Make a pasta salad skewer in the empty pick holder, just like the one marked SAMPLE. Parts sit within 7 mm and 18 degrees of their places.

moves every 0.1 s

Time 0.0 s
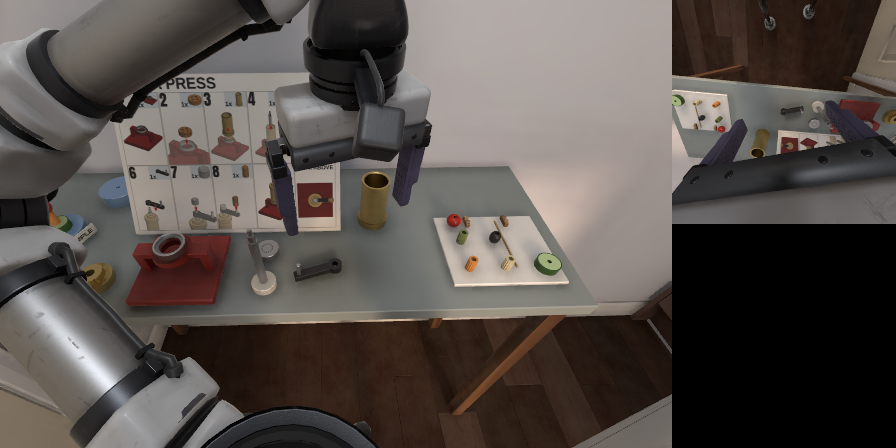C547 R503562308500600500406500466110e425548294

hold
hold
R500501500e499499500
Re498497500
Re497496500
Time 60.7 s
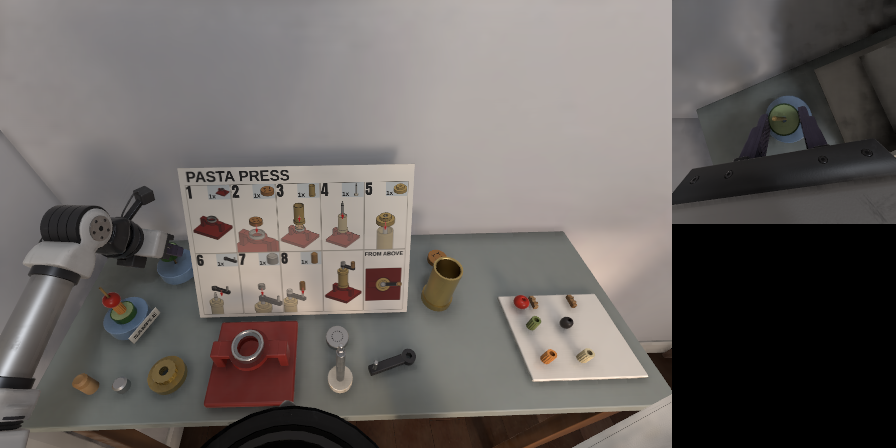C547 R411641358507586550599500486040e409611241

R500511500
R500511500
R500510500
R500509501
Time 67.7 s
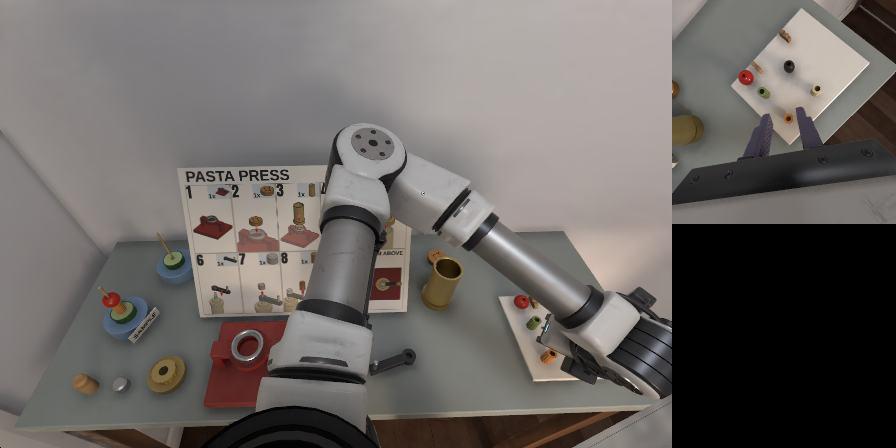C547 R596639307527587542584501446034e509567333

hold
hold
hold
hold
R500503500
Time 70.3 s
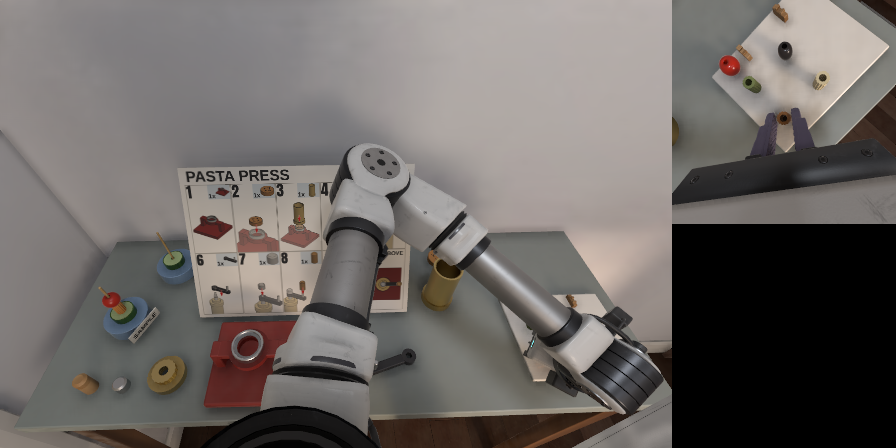C547 R596651306527586542584500446021e511574333

R500500500500500500497
hold
R500500500500500500497
hold
R500500500500500500497
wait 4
R500495500
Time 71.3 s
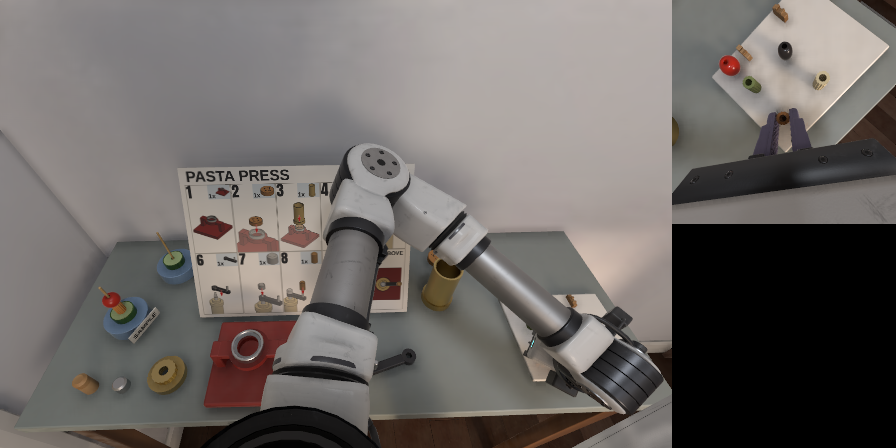C547 R596651306527586542584500446016e511574333

R500488501
R498479501
R496471502e493479498
R491464504e484475499
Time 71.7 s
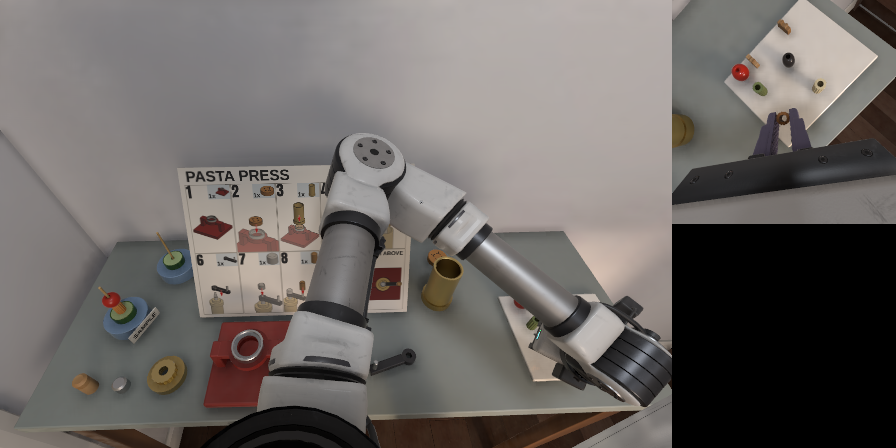C547 R595643307527586543584500446016e509569333

R485461507
R478463512499499501500
R473467515498498502500
R469470516498498502500
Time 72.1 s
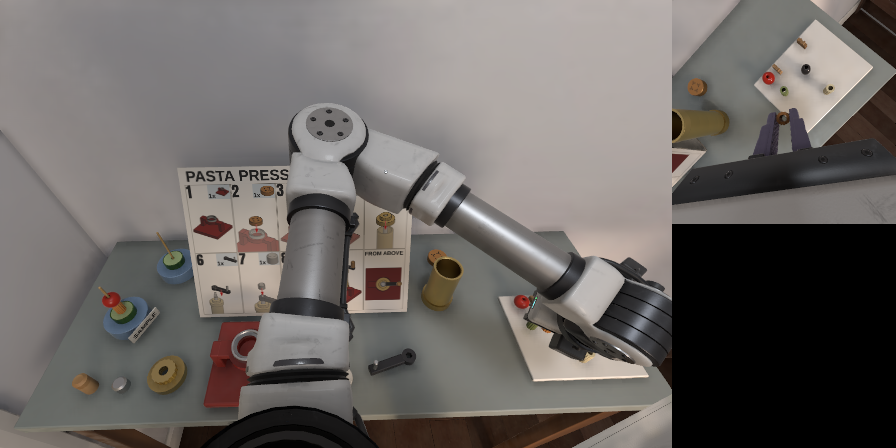C547 R588629310526587542585500447016e495559332

R467472517498498501500
R465474517498498501500
R464476518498498501500
R462478517499498501500
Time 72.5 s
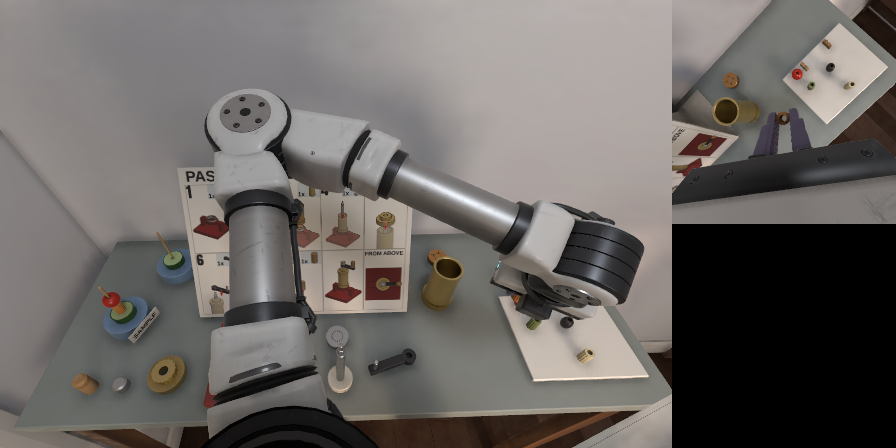C547 R572615318524589540586500449016e474554329

R460480516499497502500
R458482514498497502500
R457483514498497501500
R457483514498497501500
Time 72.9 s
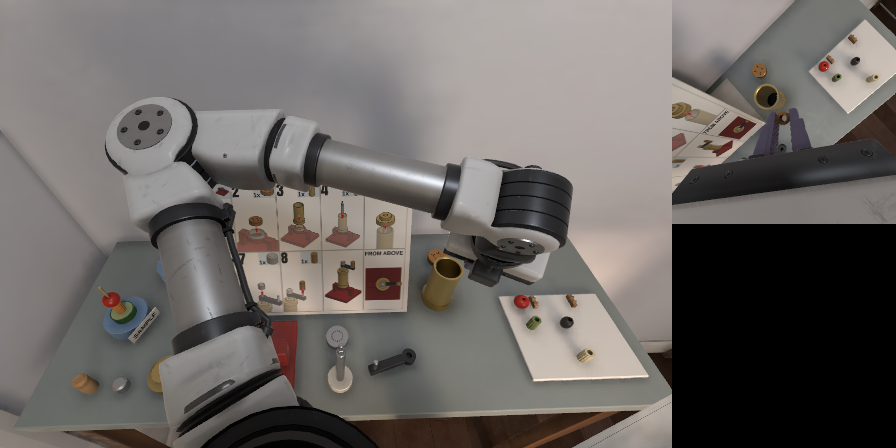C547 R554607325521590538588500453016e453553320

R457484515498497502500
R458485515498497501500
R458486514498497501500
R456488512498496501500
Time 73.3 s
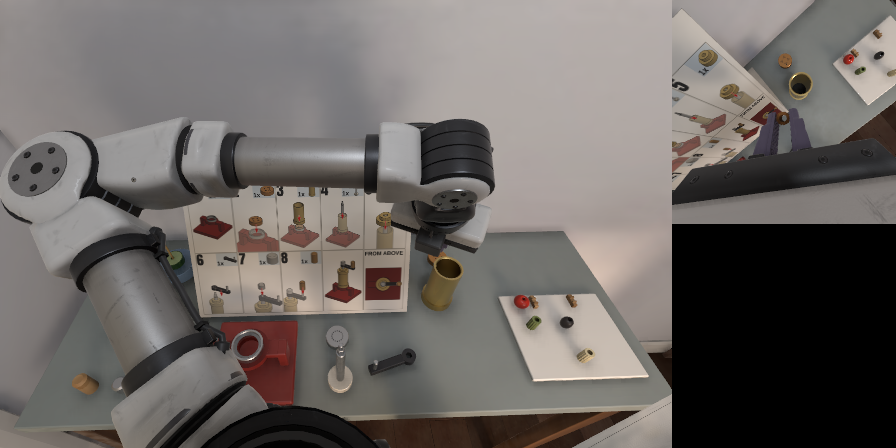C547 R535600331518591537590500456016e434556308

R455490512499496501500
R455491511499497501500e469515469
R454492510499497501500
R453494510499496501500
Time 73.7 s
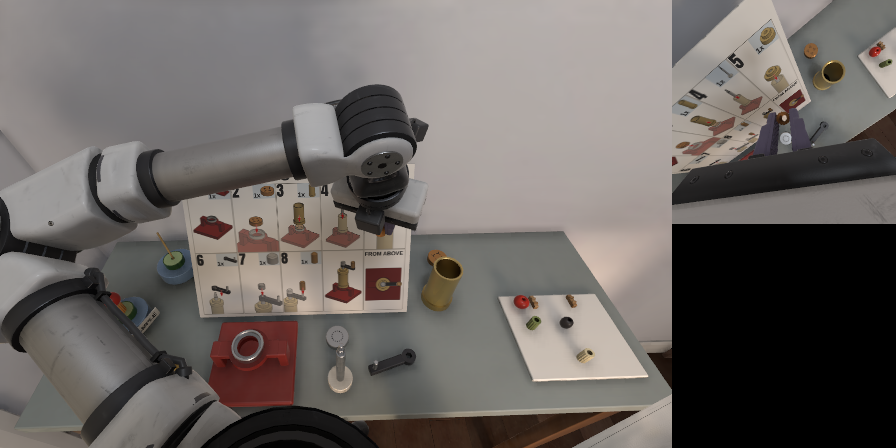C547 R515596336515592536592500461016e420562294

R453495509499496501500
R454496507499496501500
R454499506499497501500
R453501505500497500500
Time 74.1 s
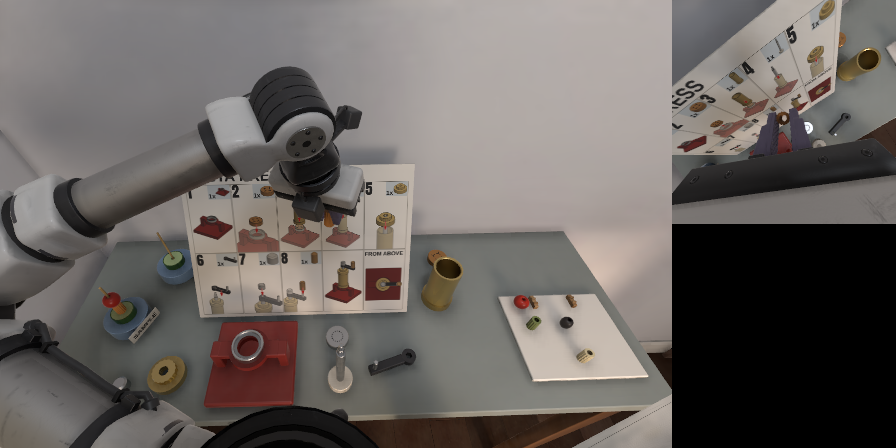C547 R498595339513593535594500465016e411568279

R453501504501496500500e485521465
R452502502501496500500
R452503502501497500500
R452503501502497500500
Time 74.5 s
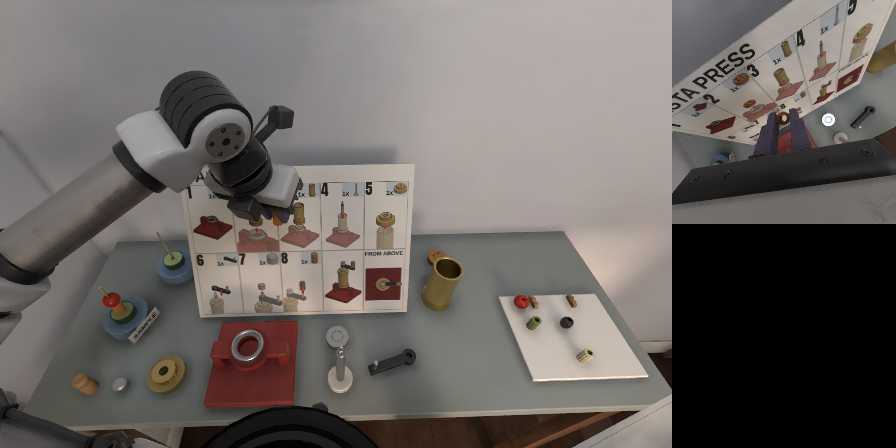C547 R474596340512592537596500471016e405577263

R452504500503497500500
R452506500502496500500
R453508502502496500500
R453508503503497500500
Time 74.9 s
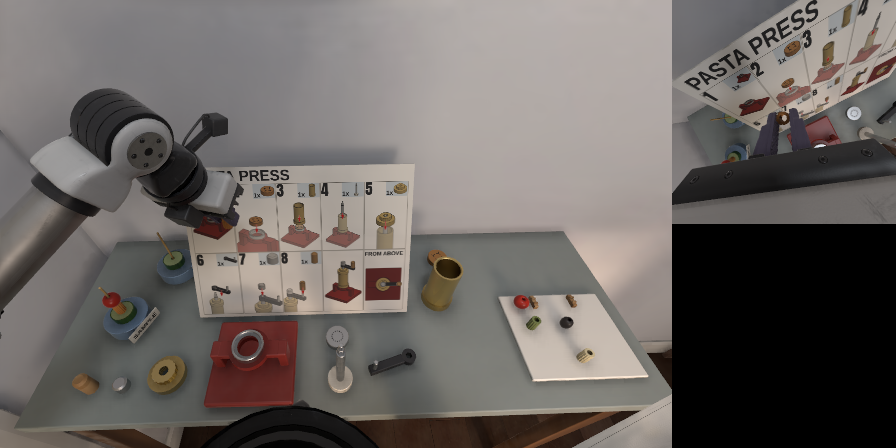C547 R456598340510591540597500475016e404585249

R453508502503497499500
R453508502503497499500
R455510504503497500500
R458514508502496500500
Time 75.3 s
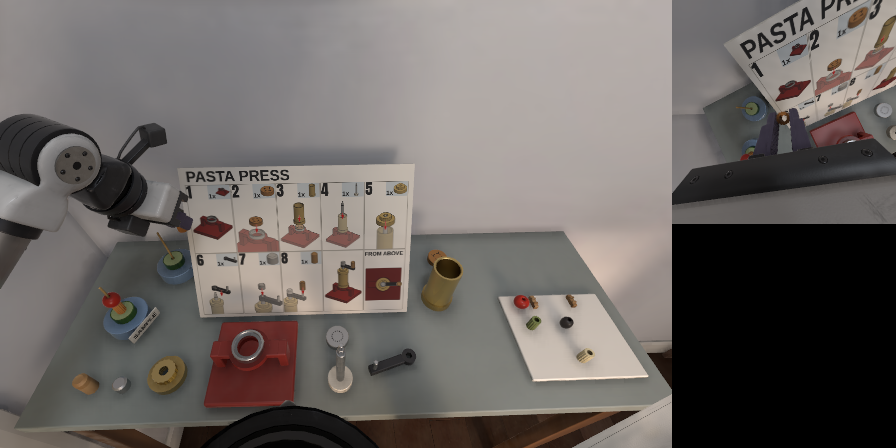C547 R433602342510589545598500479016e404592239

R460519511502496500500
R463524514503497500500e504520499
R467526517503497500500
R474525518
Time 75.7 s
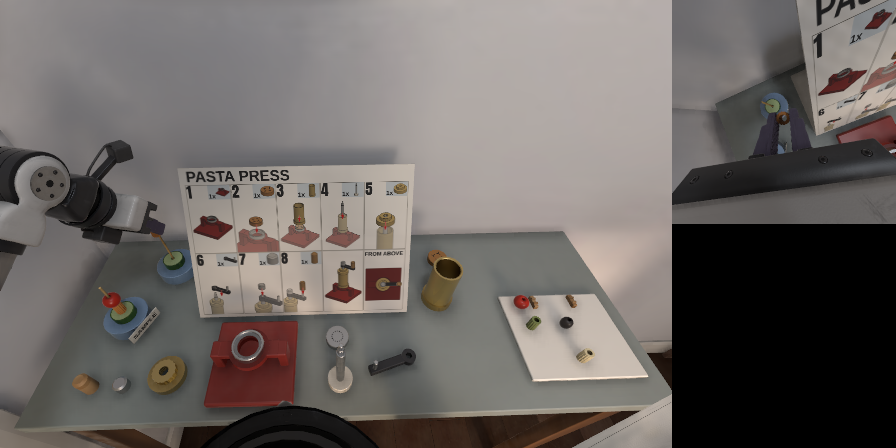C547 R417612348508587549599500484016e406600238

R480523516501498500500
R486517512
R491511507501499501500
R496504503
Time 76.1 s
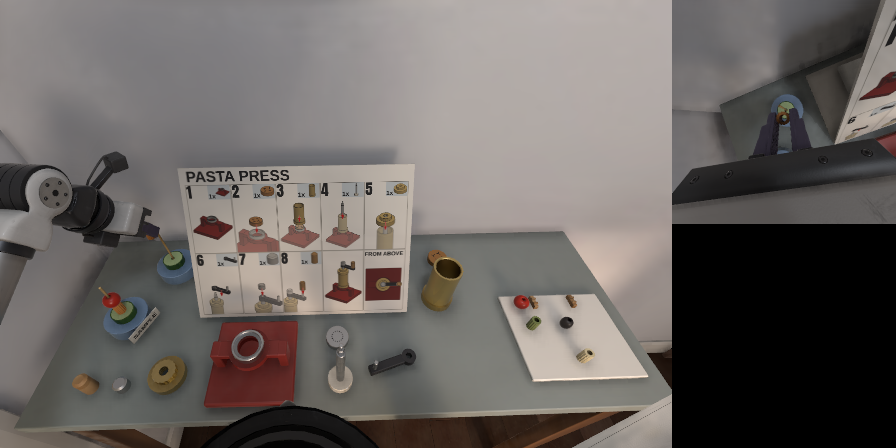C547 R411619353507586550599500486016e406603240

R499501501
hold
hold
R500499501
R499499503
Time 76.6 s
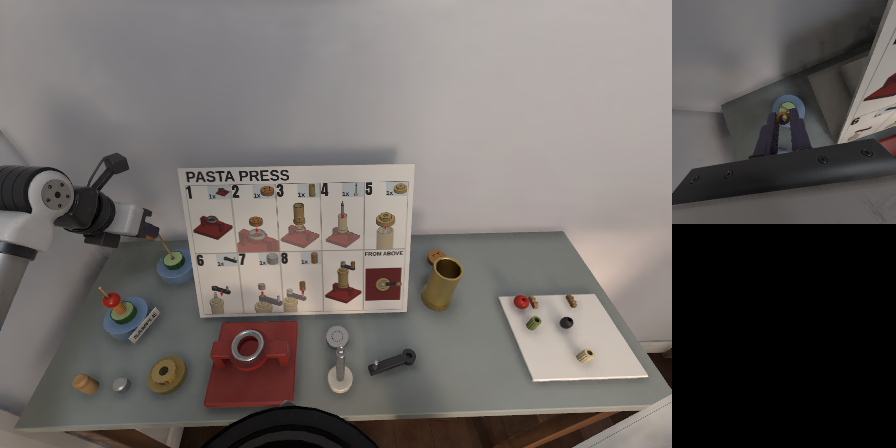C547 R410620353507586550599501486016e406603240

R499500505
R499500506
R500501507
R500502507
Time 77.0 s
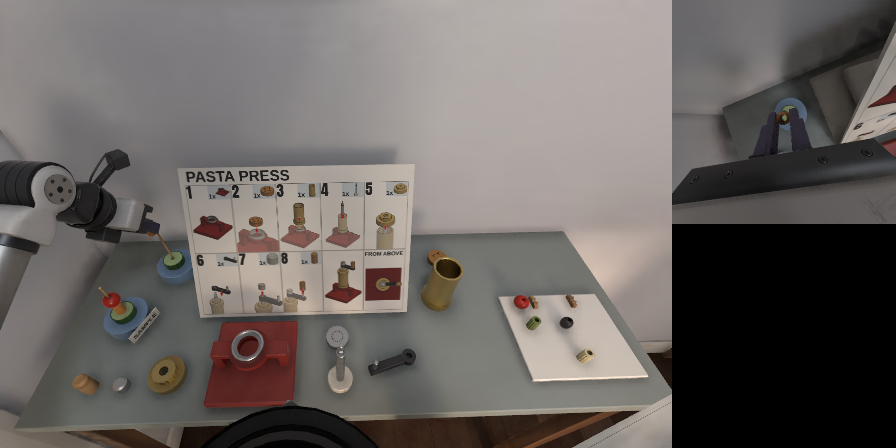C547 R410620356507586550599501486016e406603242

R500503506
R499503506
R499503504
R499503502
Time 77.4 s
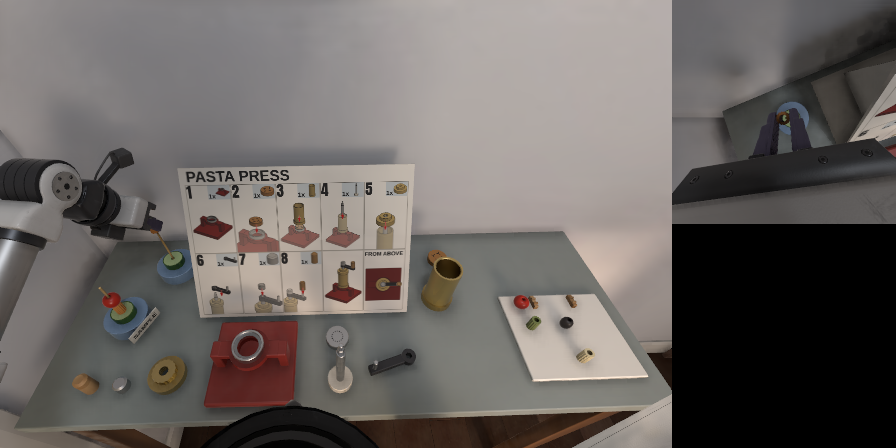C547 R410621358507586550599500486016e406603245

hold
hold
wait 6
R501500500
R502500500
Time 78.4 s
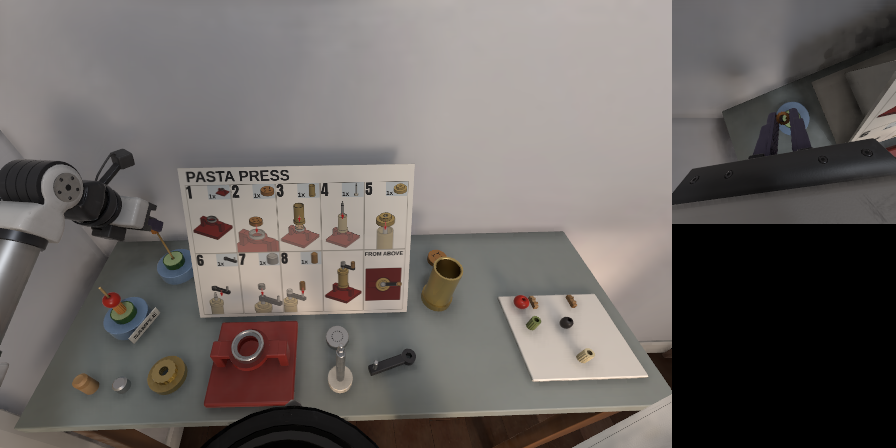C547 R410621358507586550599501486016e406603245

R502501500
hold
R501501500
hold
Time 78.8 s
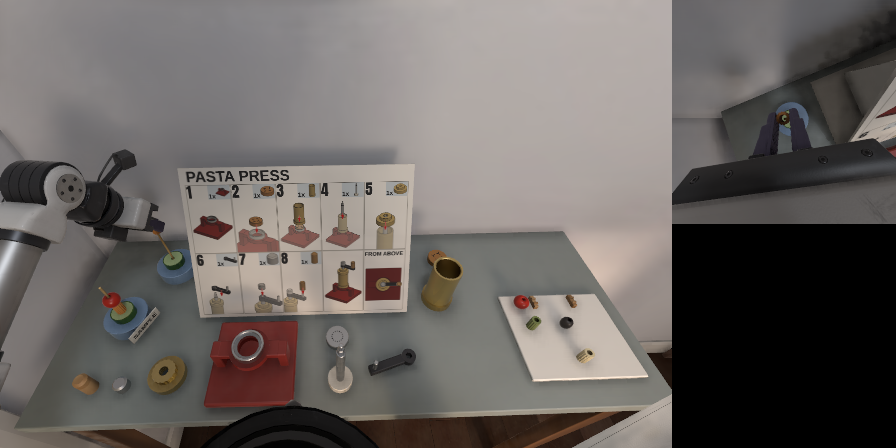C547 R410622358507586550599501486016e406603244

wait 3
R500501500
R500503500
R500504500
R500504500
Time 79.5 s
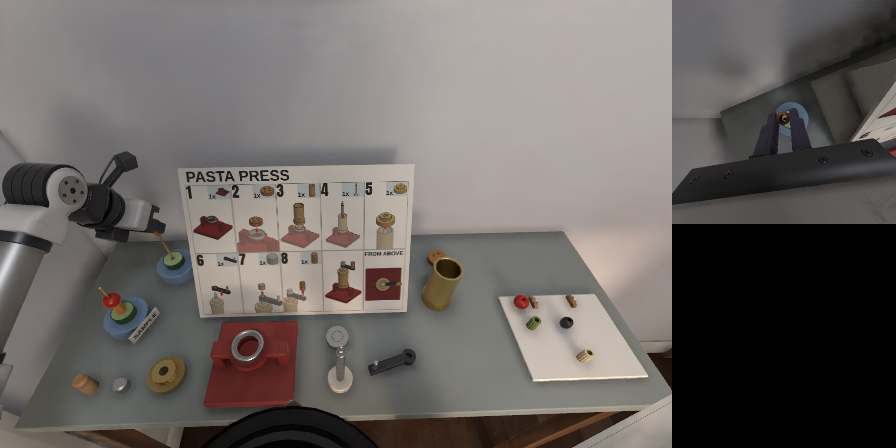C547 R410623358507586550599501486016e406604244

R500505500
R500507500
R500508500
R500509499
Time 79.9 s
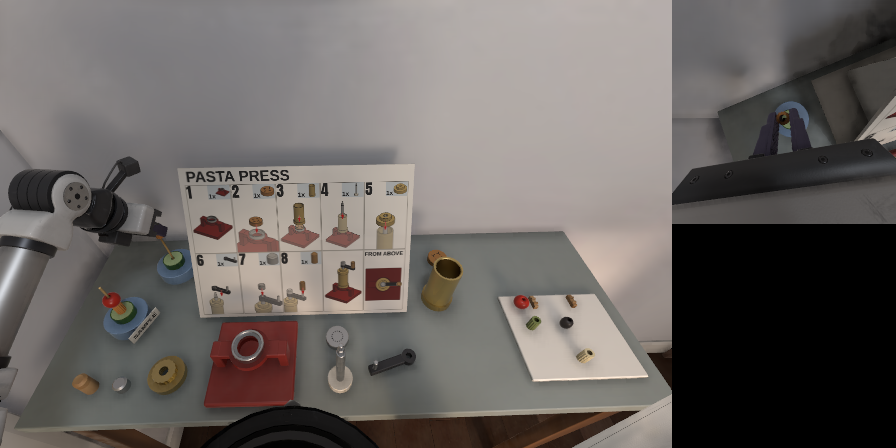C547 R410626359507586550599501486016e407605244

R500509499
R500509499
R500510500
R500510500
